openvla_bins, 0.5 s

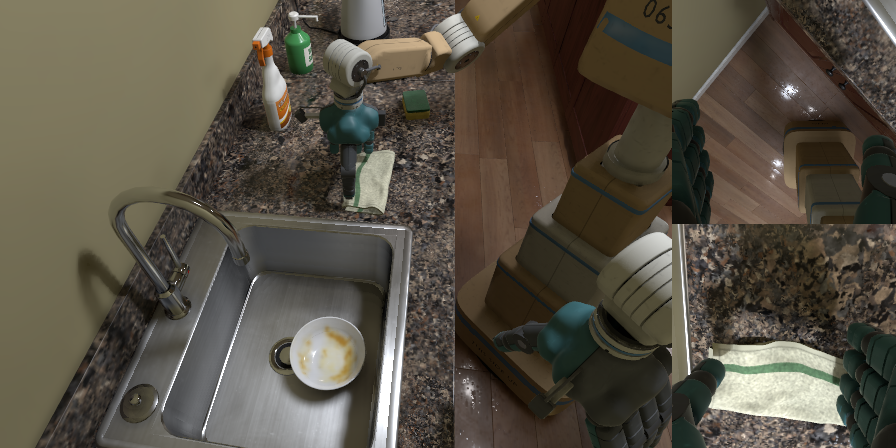R 34 -139 1052, 5 63 77, 6 -77 63, 123, tips 0 -76 181, 43 72 184, 14 72 184, -14 72 184, -43 72 184. L 301 224 583, 8 64 77, -58 -60 56, 156, tips 0 97 180, 43 -93 183, 14 -93 183, -14 -93 183, -43 -93 183. Camera 1650, -8 -64 -77

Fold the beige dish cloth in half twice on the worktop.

147 125 121 129 145 141 139 128 139 128 128 113 128 128 113 128 128 113 128 128 113 128 128 128 128 128 128 128 255 128 128 128 128 128 128 128 128 128 128 128 128 128 128 128
